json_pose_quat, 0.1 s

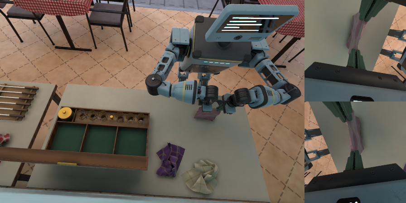R 424 -61 142, -14 16 -98, 99 -1 -14, 2. L 426 37 145, -14 -16 -98, -99 0 14, 3. Base. Camera 918 -418 1022, -50 3 -86, -5 100 6
{"right": {"position": [0.424, -0.061, 0.142], "rotation": [0.105, -0.710, -0.697, -0.005], "gripper": 0.002}, "left": {"position": [0.426, 0.037, 0.145], "rotation": [0.106, 0.705, -0.701, 0.007], "gripper": 0.003}, "base": [0.000, 0.000, 0.000]}

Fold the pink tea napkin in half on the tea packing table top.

{"right": {"position": [0.423, -0.061, 0.157], "rotation": [0.121, -0.710, -0.694, 0.014], "gripper": 0.000}, "left": {"position": [0.425, 0.037, 0.158], "rotation": [0.121, 0.706, -0.698, -0.014], "gripper": 0.000}}
